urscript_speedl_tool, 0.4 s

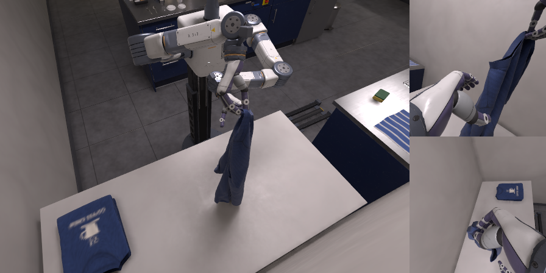R 116 471 440, 58 64 -50, -81 38 -45, 0, tips 16 48 121, 17 62 126, 4 56 125, -12 51 122, -28 53 109. L 114 687 555, -12 43 -90, -92 28 26, 80, tips 15 0 124, 21 -96 126, 4 -94 125, -12 -94 122, -28 -95 107. Base. Camera 1183, 0 81 59, 100 0 0

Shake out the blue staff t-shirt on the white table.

speedl(in_tool([0.000, 0.000, 0.000, 0.00, 0.00, 0.00]), a=5) # right
rq_move(255) # right
set_thumb([0.000, 0.000, 0.000]) # right
set_index([0.000, 0.000, 0.000]) # right
set_middle([0.000, 0.000, 0.000]) # right
set_ring([0.000, 0.000, 0.000]) # right
set_little([0.000, 0.000, 0.000]) # right
speedl(in_tool([-0.003, -0.003, 0.104, 0.00, 0.00, 0.00]), a=5) # left
rq_move(59) # left
set_thumb([0.000, 0.000, 0.000]) # left
set_index([0.000, 0.003, -0.001]) # left
set_middle([0.000, 0.006, 0.000]) # left
set_ring([0.000, 0.003, 0.000]) # left
set_little([0.000, 0.000, 0.000]) # left
set_base([0.000, 0.000, 0.000])
